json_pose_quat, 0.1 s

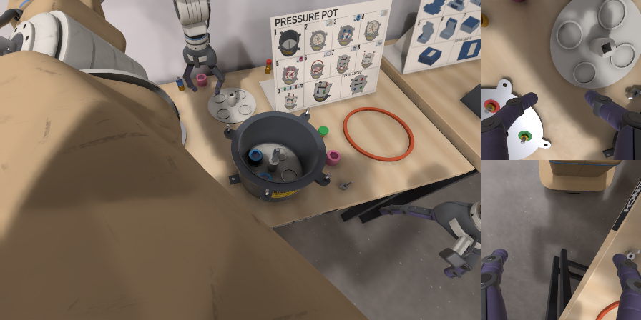R 398 -93 128, 0 0 -100, 0 100 0, 126, tips 0 -74 146, 0 74 147. L 274 561 114, -1 -1 -100, 72 -69 0, 58, tips 0 38 146, 0 -37 146. Base. Head 55 60. Camera 59 58 583, 29 41 -87, 82 -57 0
{"right": {"position": [0.398, -0.093, 0.128], "rotation": [0.001, 0.000, -1.000, 0.001], "gripper": 0.126, "thumb": [0.000, -0.074, 0.146], "index": [0.000, 0.074, 0.147]}, "left": {"position": [0.274, 0.561, 0.114], "rotation": [0.002, 0.919, 0.393, -0.004], "gripper": 0.058, "thumb": [0.000, 0.038, 0.146], "index": [0.000, -0.037, 0.146]}, "base": [0.000, 0.000, 0.000], "head": [0.959, 1.046]}

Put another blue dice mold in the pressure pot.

{"left": {"position": [0.267, 0.583, 0.102], "rotation": [0.000, 0.885, 0.465, -0.001], "index": [0.000, -0.037, 0.147]}}
